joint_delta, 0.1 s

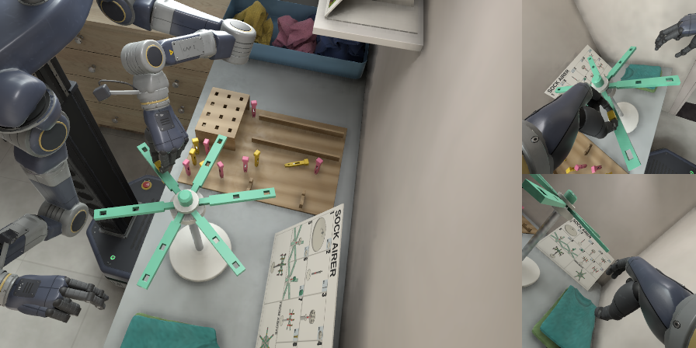R joints 105 18 -10 109 85 -108 -65, 255 -476 1049, 59 -2 -81, 79 21 57, 70, tips 15 4 125, 24 89 126, 6 89 125, -10 40 66, -21 39 60. L joints -4 79 -67 112 56 -90 71, 299 -158 1119, -16 -20 -97, -78 63 0, 7, tips 15 -31 124, 15 -62 125, 6 -45 65, -10 -43 57, -21 -41 53. Torso joints 629. Base. Camera 623 -575 1893, -10 50 -86, 97 25 3

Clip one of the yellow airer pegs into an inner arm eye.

R500502500501501500502501t500500500i500500500m500500500r500500500l500500500 L505501490502499509504493t500494499i501506498m500500500r500500500l500500500 T499 B500500500
